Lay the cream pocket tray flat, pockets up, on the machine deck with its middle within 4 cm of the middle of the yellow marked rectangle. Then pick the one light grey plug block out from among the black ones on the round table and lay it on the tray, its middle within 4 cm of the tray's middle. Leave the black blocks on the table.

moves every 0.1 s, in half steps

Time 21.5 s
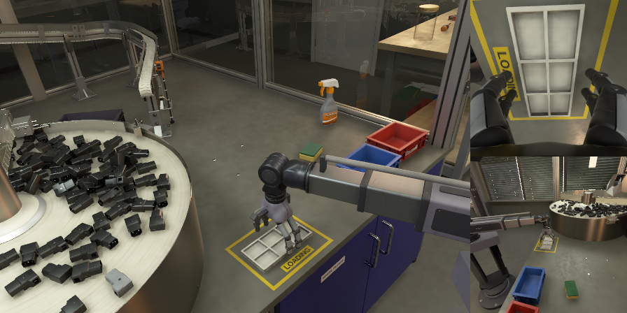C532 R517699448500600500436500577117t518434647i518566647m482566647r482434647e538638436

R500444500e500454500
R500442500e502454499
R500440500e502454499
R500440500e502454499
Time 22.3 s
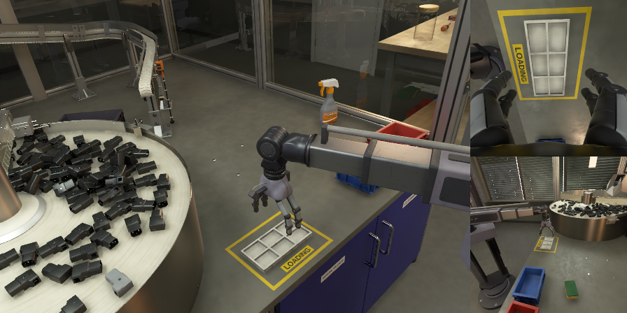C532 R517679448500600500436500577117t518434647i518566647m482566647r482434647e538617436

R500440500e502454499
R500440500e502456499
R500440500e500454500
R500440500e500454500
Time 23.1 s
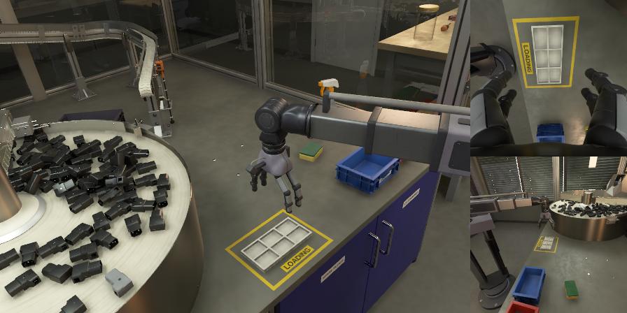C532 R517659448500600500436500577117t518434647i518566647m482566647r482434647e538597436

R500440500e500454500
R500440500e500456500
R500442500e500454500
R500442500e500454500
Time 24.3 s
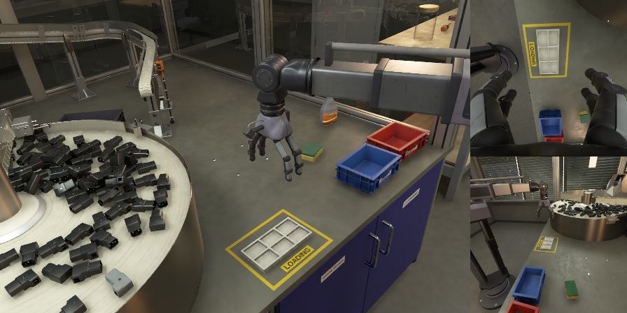C532 R517634448500600500436500577117t518434647i518566647m482566647r482434647e539572436

hold
hold
R497500499500502500500t500505500i500496500m500496500r500504500
R494500497500504500500t500511500i500491500m500491500r500509500
Rt500512500i500488500m500488500r500512500
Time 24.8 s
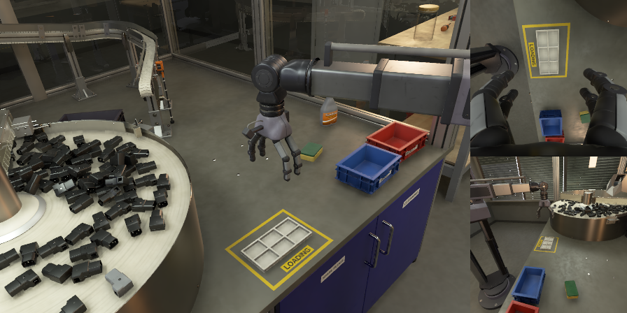C532 R516634447500600500437500578107t518439647i518562647m482562647r482438647e538572435

R497500499t500508500i500488500m500488500r500512500
Rt500505500i500488500m500488500r500512500
Rt500504500i500488500m500488500r500512500
Rt500505500i500488500m500488500r500512500
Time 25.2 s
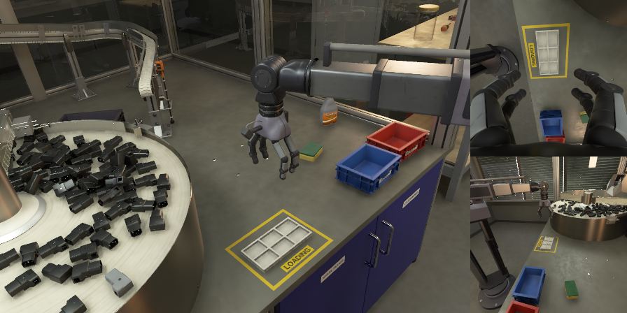C532 R516634447500600500437500578082t518448647i518547647m482546647r482453647e538572435

R497500499t500507500i500488500m500489500r500512500
R494500497500504500500t500508500i500495500m500495500r500505500
R482500492500508500500t500509500i500496500m500496500r500505500
R469500485500514500500t500509500
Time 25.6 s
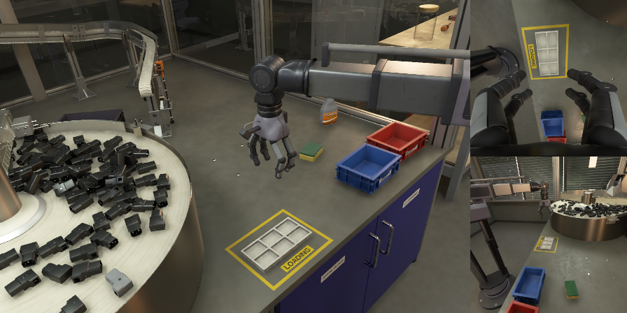C532 R514634447500600500439500579063t518458647i518537647m482537647r482463647e536572435

R454500480500518500500t500502500i500493499m500493499r500506499
R441500473500524500500t500511498i500480496m500480496r500519496
R430500466500530500500t500502500i500497500m500497500r500502500
R423500456500534500500t500501500i500506501m500506501r500494501
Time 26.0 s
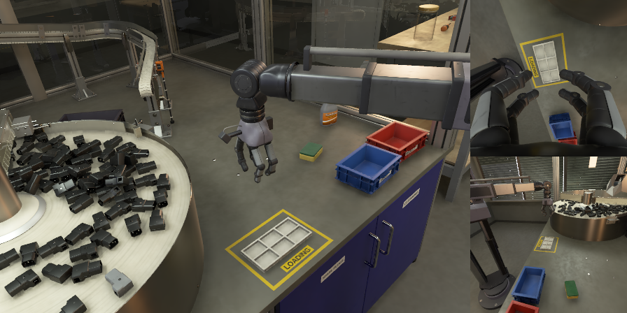C532 R502634441500600500453500589041t518467646i518524645m482524645r482475645e525572431

R414500450500538500500
R406500443500542500500
R398500434501546502500
R396500426501546502500
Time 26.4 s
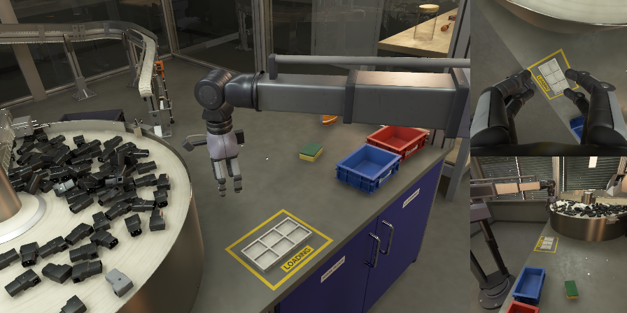C532 R483634429501600500482500598053t518465646i518534646m482534646r482465646e506572421

R396498418498548501500
R395500412498548501500
R398500408498548501500
R401500402500548500500
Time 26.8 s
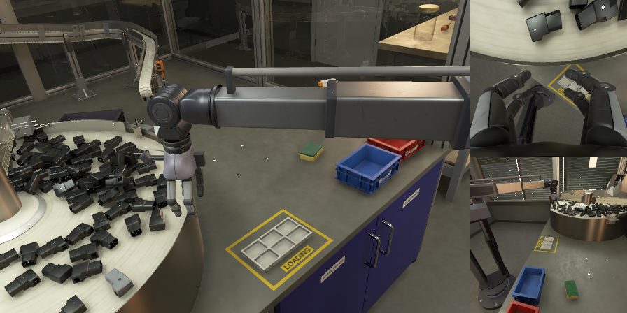C532 R461634411500600500516500599053t518465646i518534646m482534646r482465646e485572406

R408500403500548500500
R413500400501546502500
R421500405499542503500
R432500412498536501500
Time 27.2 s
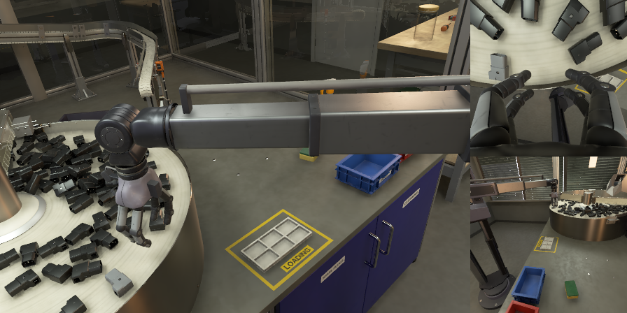C532 R443634391500600500547500588053t518465646i518534646m482534646r482465646e468572388

R440500419498534501500
R451500429500528500500
R460500442500522500500
R470500455500518500500
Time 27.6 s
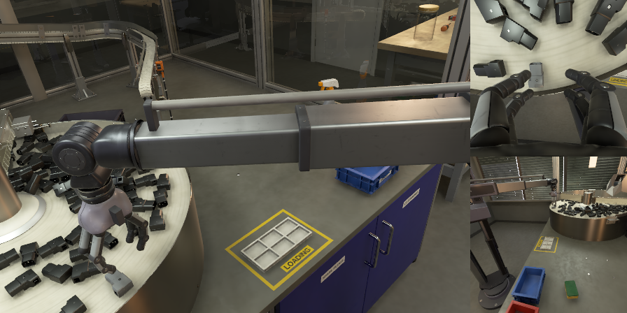C532 R432634376500600500565500576053t518465646i518534646m482534646r482465646e456572375

R481500470498512501500
R489500485498506501500
hold
R500500500500500500500
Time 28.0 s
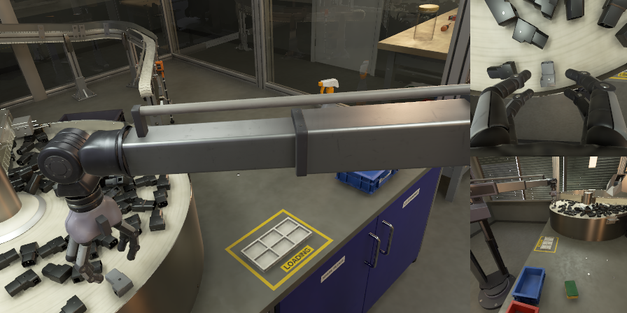C532 R429634372500600500569500572053t518465646i518534646m482534646r482465646e454572371

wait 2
R503500494500498500500
R507500487500494500500
R505500488
hold
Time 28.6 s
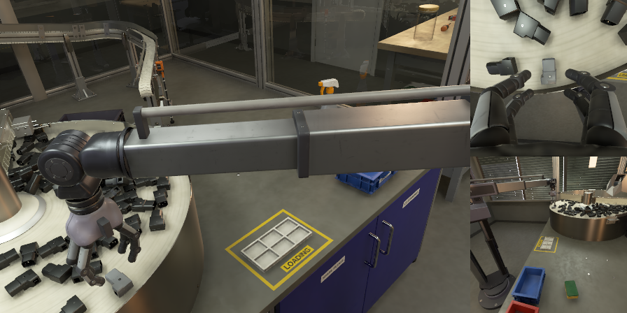C532 R430634370500600500567500574053t518465646i518534646m482534646r482465646e455572370

hold
hold
hold
R500510500e500510500
R500528500e500528500
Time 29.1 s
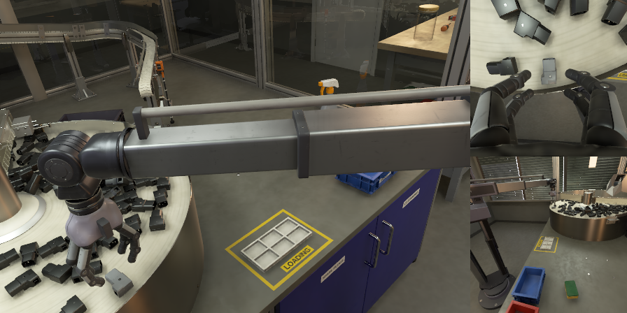C532 R430634370500600500567500574053t518465646i518534646m482534646r482465646e455573370

R500544500e500542500
R500550500e500546500
R500546500e500546500
R500532500e499532498
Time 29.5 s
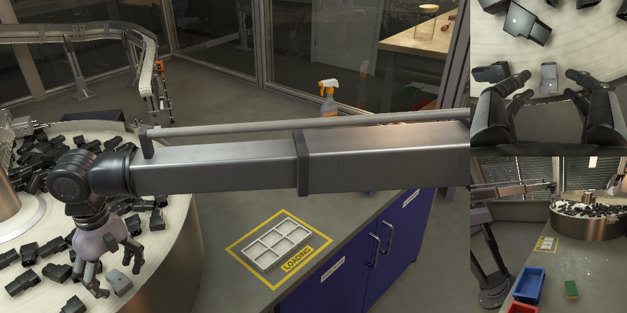C532 R430644370500600500567500574053t518465646i518534646m482534646r482465646e455582370

R500514500e499514498
hold
hold
hold
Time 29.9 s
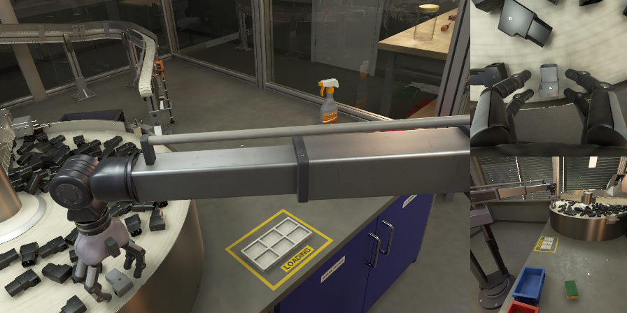C532 R430645370500600500567500574053t518465646i518534646m482534646r482465646e455584370

hold
Rt500506500i500494500m500494500r500506500
Rt500511500i500488500m500488500r500512500
Rt500512500i500488500m500488500r500512500
Rt500512500i500488500m500488500r500512500
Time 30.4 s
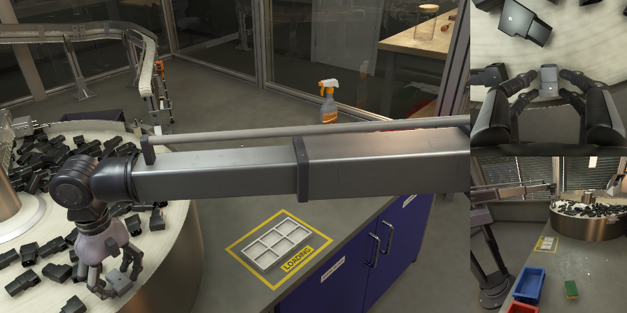C532 R430645370500600500567500574031t518477646i518523647m482524647r482475647e455584370

Rt500501499i500498499m500498499r500502499
Rt500501499i500495498m500493498r500507498
Rt500505497i500489495m500487495r500514495
Rt500508497i500487495m500484494r500517494
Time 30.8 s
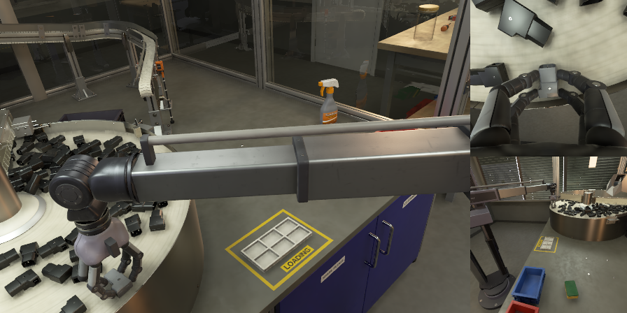C532 R430645370500600500567500574023t518480645i518519645m482522646r482476646e455584370

Rm500485495
Ri500489497
hold
hold
R500498500
